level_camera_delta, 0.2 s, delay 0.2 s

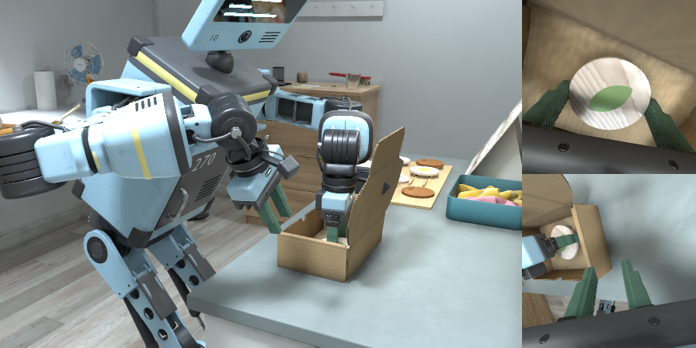R 33 313 842, 37 87 32, -43 47 -77, 30. L 160 427 997, 0 100 0, -33 0 -94, 88. Base. Camera 447, 0 27 96, 100 -1 0

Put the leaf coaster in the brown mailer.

R500500500 L501502500500500500495 B500500500
